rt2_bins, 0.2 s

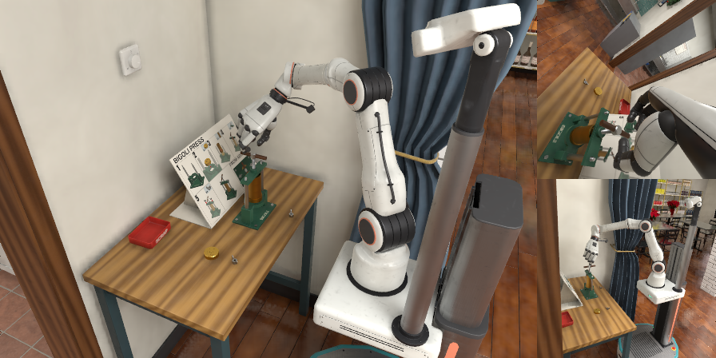R 587 -256 1141, 35 -9 -93, 27 96 1, 22, tips 23 36 154, 24 97 157, 9 62 105, -14 57 94, -31 55 85. Base. Camera -30 911 1889, 36 -75 -55, -90 -43 0

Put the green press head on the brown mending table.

0 129 129 115 128 128 130 214 128 128 128 128 128 128 128 128 128 128 128 128 128 128 128 128 128 128
